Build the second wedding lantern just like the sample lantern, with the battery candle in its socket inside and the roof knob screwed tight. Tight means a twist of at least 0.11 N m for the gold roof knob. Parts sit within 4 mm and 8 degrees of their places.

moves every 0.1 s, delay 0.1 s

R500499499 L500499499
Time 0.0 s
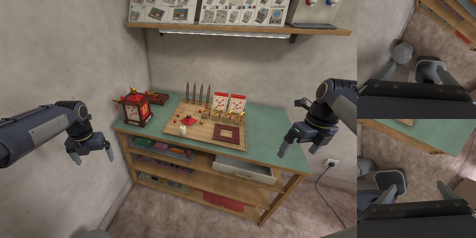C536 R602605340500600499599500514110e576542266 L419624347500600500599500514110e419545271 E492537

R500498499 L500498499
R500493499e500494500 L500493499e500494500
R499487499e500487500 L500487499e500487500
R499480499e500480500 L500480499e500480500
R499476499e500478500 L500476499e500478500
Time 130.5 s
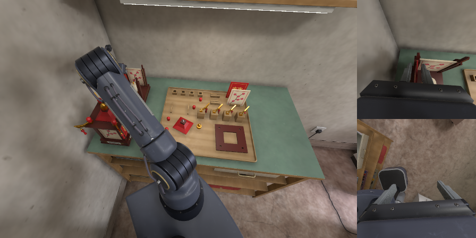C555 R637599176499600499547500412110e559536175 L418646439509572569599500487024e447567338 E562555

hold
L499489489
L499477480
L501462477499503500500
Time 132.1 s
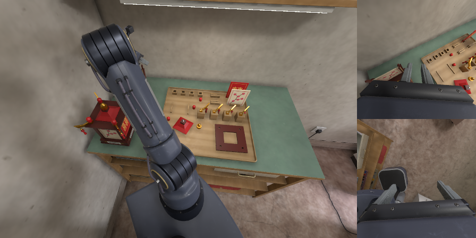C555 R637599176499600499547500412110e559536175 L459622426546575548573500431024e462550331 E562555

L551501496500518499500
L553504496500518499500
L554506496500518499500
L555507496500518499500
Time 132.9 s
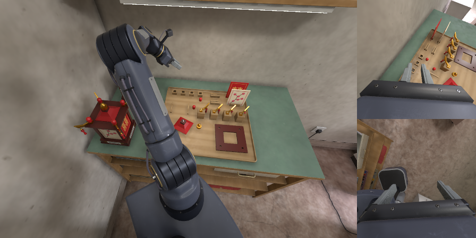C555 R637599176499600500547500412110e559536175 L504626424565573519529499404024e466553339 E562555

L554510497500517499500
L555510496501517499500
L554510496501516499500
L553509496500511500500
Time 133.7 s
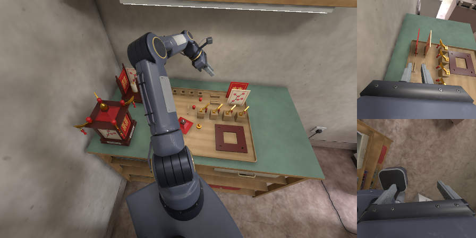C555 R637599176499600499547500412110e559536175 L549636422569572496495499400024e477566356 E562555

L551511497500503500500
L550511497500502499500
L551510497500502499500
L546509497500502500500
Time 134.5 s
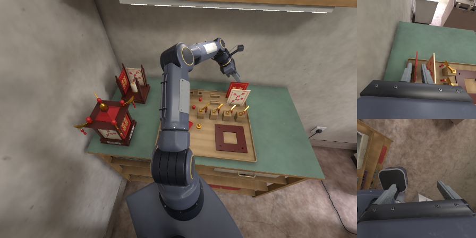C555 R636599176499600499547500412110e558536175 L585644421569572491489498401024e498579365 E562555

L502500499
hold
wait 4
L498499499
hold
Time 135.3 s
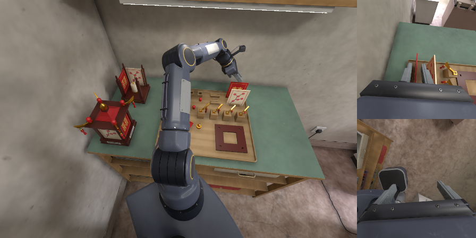C555 R637599176499600499547500412110e558536175 L586644420569572491489499401024e500579366 E562555

hold
hold
L509508498
L518518496500501500500
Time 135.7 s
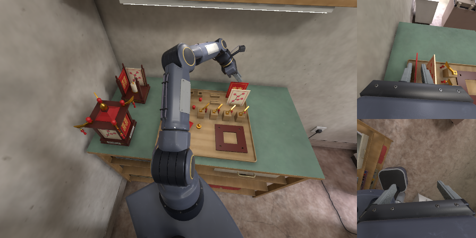C555 R637599176499600499547500412110e558536175 L586644420569572491489499401024e499579366 E562555

L524523495
L522521496
L514513497
hold
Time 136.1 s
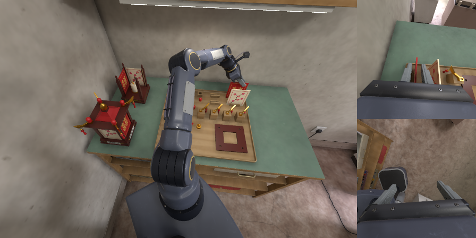C555 R636599176499600499547500412110e558536175 L595654419569572491488498401024e506586368 E562555

hold
L499498499500500500476
hold
hold
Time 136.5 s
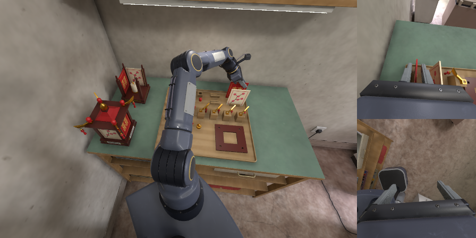C555 R636599176499600499547500412110e558536175 L595654419569572491488498401024e506586368 E562555

hold
hold
hold
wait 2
L499485499
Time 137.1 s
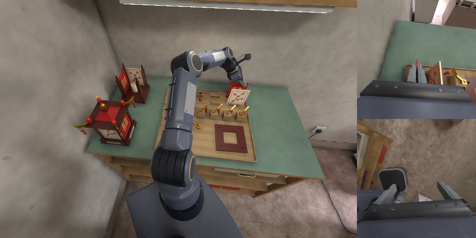C555 R636599176499600499547500412110e558536175 L595654419569572491488498401003e506586368 E562555

L496472500
L483466501
L468470503
L455476505500496499500
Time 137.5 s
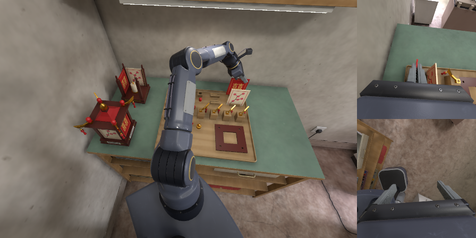C555 R636599176499600499547500412110e558536175 L593646419568572491488499401003e504581366 E562555

L448482506500493499500
L443486507500490500500
L444488507500489501500
L444490507500488501500
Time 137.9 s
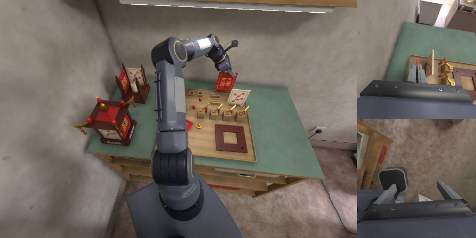C555 R637599176499600499547500412110e559536175 L570637422570572499499499400003e487569359 E562555

L444491507500488500500
L445491507500488500500
L448491506501488500500
L452491506501486500500
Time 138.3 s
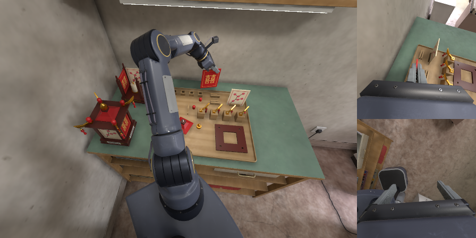C555 R637599176499600499547500412110e559536175 L548634425568572511517499401003e477561351 E562555

L457491506500484500500
L461491505500483500500
L463492505500482501500
L465492505500481501500
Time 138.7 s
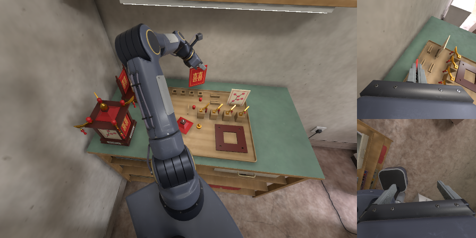C555 R637599176499600499547500412110e559536175 L532631428565572524535499406003e473556345 E562555

L469492504500481500500
L470492503500481500500
L470493502500481500500
L470493502500482500500
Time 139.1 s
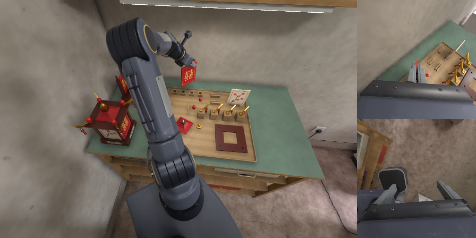C555 R637599176499600499547500412110e559536175 L517627430554572543562500422003e474548335 E562555

L470492503500481500500
L469491503500481500500
L469490502500481500500
L467489502500481500500
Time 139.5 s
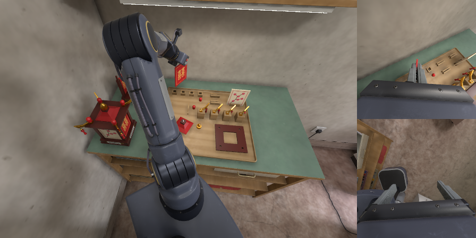C555 R637599176499600499547500412110e559536175 L507625431543572554579499438003e475545331 E562555

L465487502500481500500
L462485502500483501500
L460482502500484501500
L456474503500485500500
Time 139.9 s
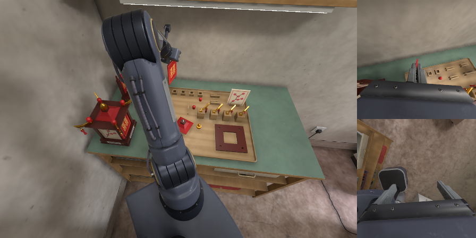C555 R637599176499600499547500412110e559536175 L492620432527572563592500461003e478541325 E562555

L453467504500486500500
L450468504500486500500
L449475503500487500500
L447485503500492500500
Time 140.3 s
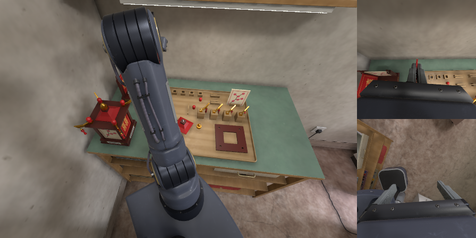C554 R637599176499600500547500412110e559536176 L474609434514572568598499481003e479539322 E562555

L446493502
L452499502501499500500
L459501502
L472501502
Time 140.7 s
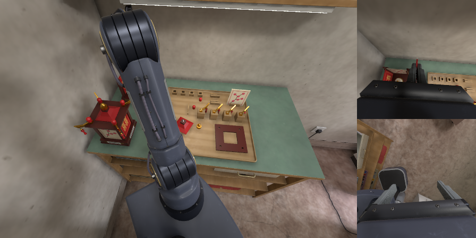C555 R637599176499600500547500412110e559536175 L452605434509572569599499488003e477541325 E562555

L481501501
L491500500
hold
hold
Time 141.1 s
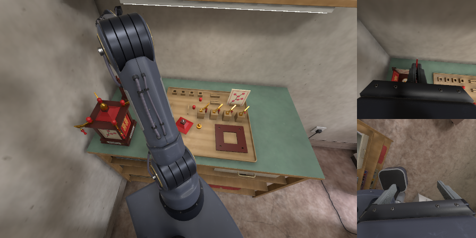C555 R637599176499600500547500412110e559536175 L444605435508572569599499489003e474543327 E562555

hold
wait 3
L501500500
hold
hold
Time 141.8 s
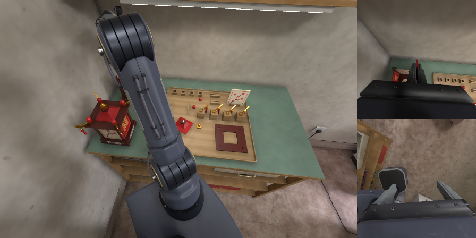C555 R637599176499600499547500412110e559536175 L444606435508572569599500489003e474543327 E562555

hold
L502499499500501500500
L505500499
L505503499e497500498
L502507499
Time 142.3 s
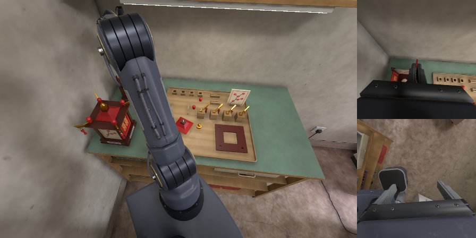C555 R637599176499600499547500412110e559536175 L446606435509572569599500488003e474543327 E562555

L500511499
L501513499
L500513499
L499512499
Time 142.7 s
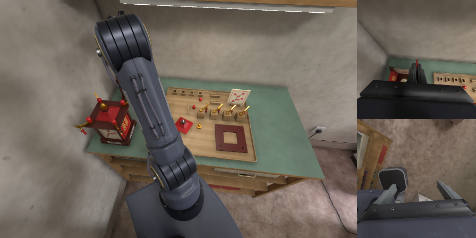C555 R637599176499600499547500412110e559536175 L446611435509572569599500488003e473544327 E562555

hold
L500501499
hold
hold
hold
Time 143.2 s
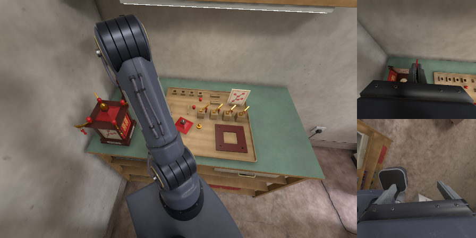C555 R637599176499600499547500412110e559536175 L446613435509572569599500488003e472544328 E562555

L500501501499501500500
L500502502498502501500
L500503501
L500503500
L500502499
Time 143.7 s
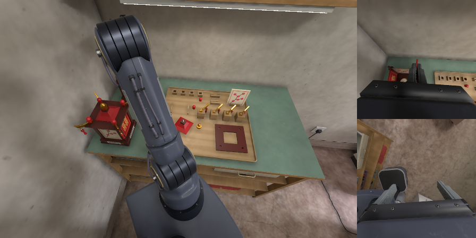C555 R637599176499600499547500412110e559536175 L446614436509573567599500486003e471545329 E562555

L500501498501500500500
L499500498502500500500
L499501497
L499501498501500499500
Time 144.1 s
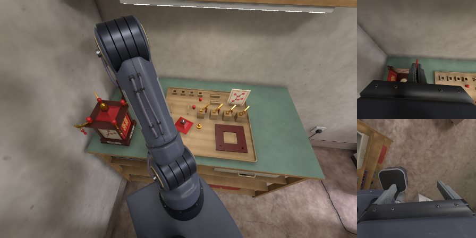C555 R637599176499600499547500412110e559536175 L446615436509572569599500486003e471545329 E562555

L500501499
hold
hold
hold
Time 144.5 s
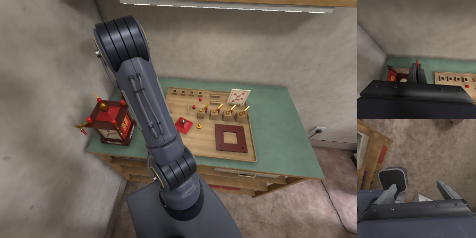C555 R637599176499600499547500412110e559536175 L446616436510572569599500486003e471545329 E562555

L500502499
L500504499
L500505499
L500505499
L500504499
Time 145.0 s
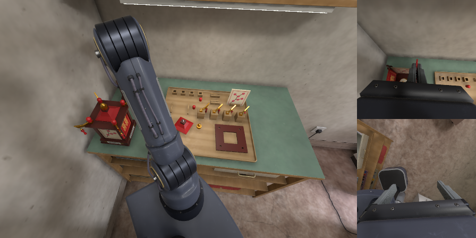C555 R637599176499600499547500412110e559536175 L446617436510572569599500486003e471545329 E562555

hold
hold
hold
L499504500
L499510500
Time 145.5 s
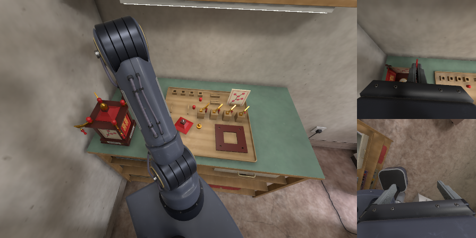C555 R637599176499600499547500412110e559536175 L446618435510572569599500486003e470546330 E562555

L499516499
L499518499
L499520499500499500500
L500519499
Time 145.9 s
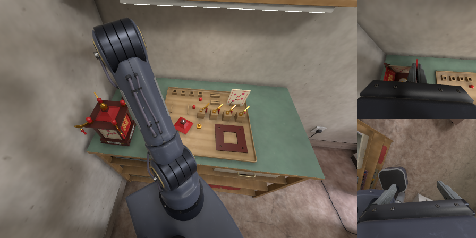C555 R637599176499600499547500412110e559536175 L446624436510572569599500486003e469547331 E562555

L500512499
hold
L500499499
hold
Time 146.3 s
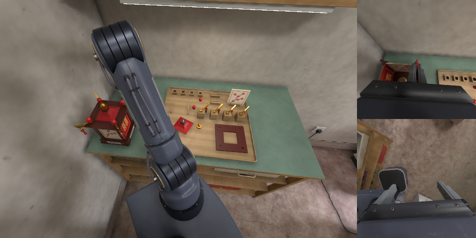C555 R637599176499600499547500412110e559536175 L445630436509572569599500487003e467549333 E562555

L500500499
L500509499
L500518499
L500523499
L500523499
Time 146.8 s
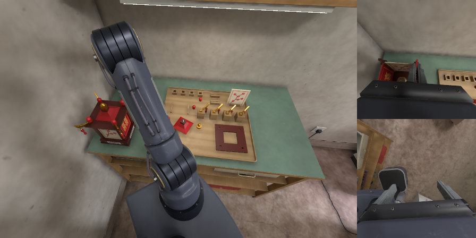C555 R637599176499600500547500412110e559536175 L446633436509572569599500487003e466550334 E562555

L500520499
L500518499
L500513499
L500510499
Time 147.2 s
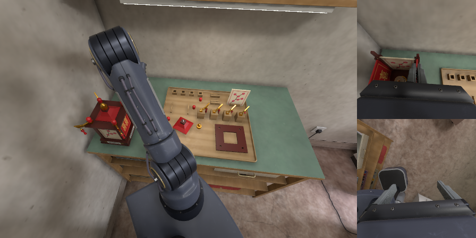C555 R637599176499600499547500412110e559536175 L446642436509572569599500487003e462554336 E562555

L500506499
L500504500
hold
hold
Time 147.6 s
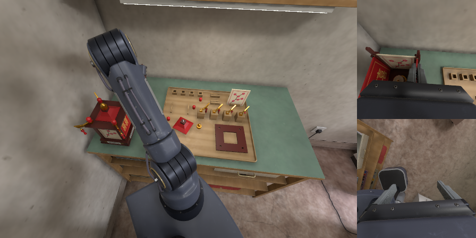C555 R637599176499600499547500412110e559536175 L446646435509572569599500487003e461555337 E562555

hold
L500499499501500500521
hold
hold
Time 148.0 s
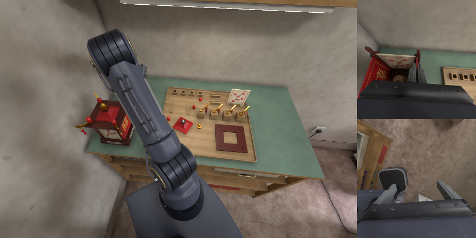C555 R637599176499600499547500412110e559536175 L446646435509572569599500487003e460555337 E562555

L500499500500500500500
hold
hold
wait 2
L499489490
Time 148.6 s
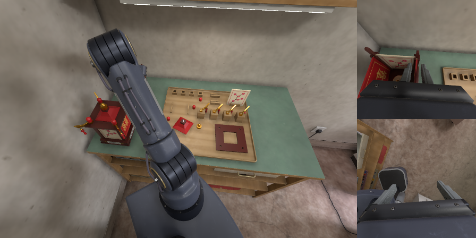C555 R637599176499600499547500412110e559536175 L446646436509572569599500487024e460555337 E562555

L498476481
L502461479500503500500
L508455481499507500500
L519463485498511500500
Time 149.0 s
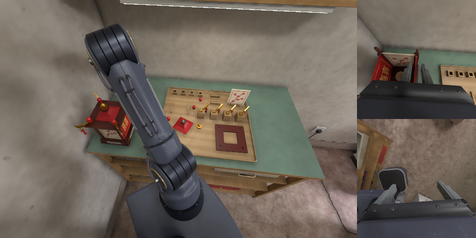C555 R637599176499600499547500412110e559536175 L446638430510572569599500486024e464549331 E562555

L528476488498515500500
L534488490499518500500
L535495490499519500500
L537498490500519500500
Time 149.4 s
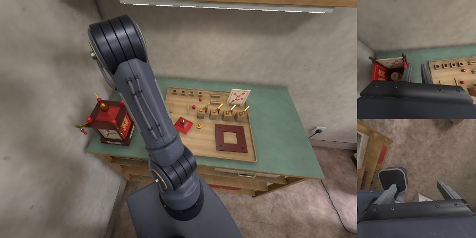C554 R637599176499600499547500412110e559536176 L456626425523573564594500466024e470544326 E562555

L539499490500519499500
L541499490500519499500
L541500491500518500500
L542499492500519500500
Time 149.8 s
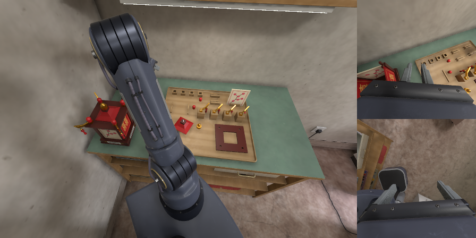C554 R637599176499600499547500412110e559536175 L474626421541573554580500440024e472543325 E562555

L544500492500519500500
L545501492500519500500
L548503492500518499500
L549504493500518499500
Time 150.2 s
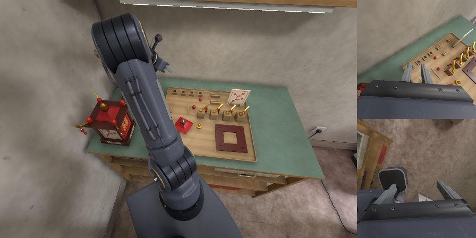C554 R637599176499600500547500412110e559536175 L492627418554573541561500421024e472544327 E562555

L552506492500518499500e495508511
L555507491500518500500
L556508490500518500500
L555509490500518499500
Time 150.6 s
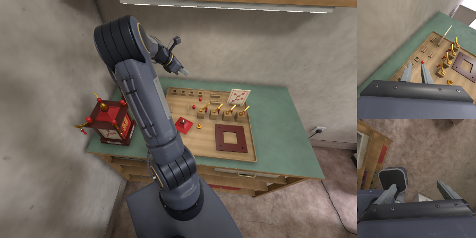C555 R637599176499600500547500412110e559536175 L512629415562573528542499409024e471546331 E562555

L557511490500518499500
L556511491500518499500
L555511491500518500500
L554511491501517500500
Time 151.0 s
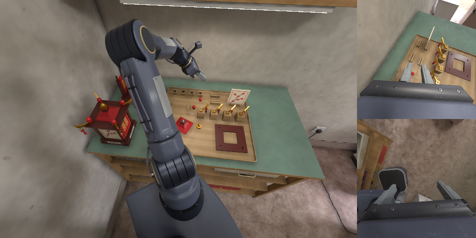C555 R637599176499600500547500412110e559536175 L538634411568572509514499401024e473555344 E562555

L554510492501515499500
L553509493500510499500
L552510494500506500500
L552511493500504500500
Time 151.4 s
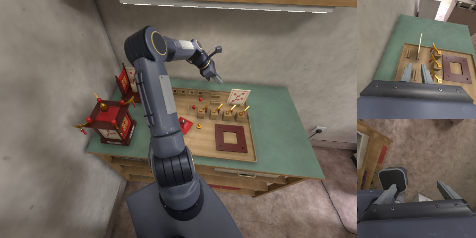C555 R637599176499600499547500412110e559536175 L558638409569572497496499400024e479561352 E562555

L553512492500504500500
L550513493500504500500
L546516494500503499500
L537520495
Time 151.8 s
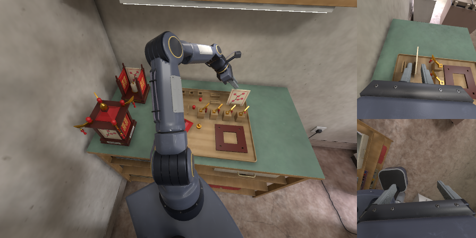C555 R637599176499600499547500412110e559536175 L579644406569572492489499401024e490568359 E562555

L529522495
L519519497
L511513498
L504506499
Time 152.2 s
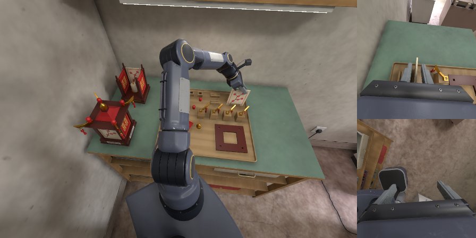C555 R636599176499600499547500412110e558536175 L592652405569572491488499401024e499575364 E562555

hold
hold
L499499499
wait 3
L499499499
hold
hold
